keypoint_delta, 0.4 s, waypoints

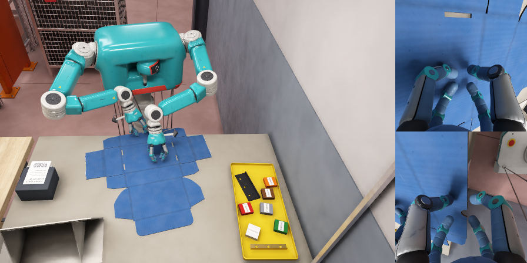R -212 1046 1053, 35 92 -20, 49 1 87, 38, tips 0 -25 123, 27 0 123, 0 26 123, -27 0 123. L -107 1045 885, 12 90 -43, 86 -31 -40, 25, tips 0 22 123, 16 0 120, 0 -16 120, -22 0 123. Base. Camera 1061, 5 70 72, 100 -7 0

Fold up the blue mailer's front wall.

R503501490497501497502500505t500497501i500500500m500500500r500500500 L502514499516495496487506510t500500501i519500507m500483507r500500500 B500500500
